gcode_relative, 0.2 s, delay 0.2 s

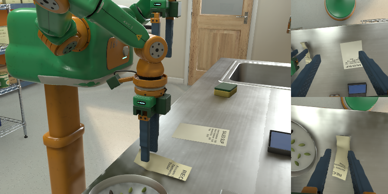R 318 -211 48, 0 1 -100, 2 100 1, 34. L 277 -37 225, 0 0 -100, 0 100 0, 80. Camera 542 -748 374, -38 87 -33, 91 40 1

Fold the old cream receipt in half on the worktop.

T1 G91 G1 X0.1 Y0.9 Z-10.9
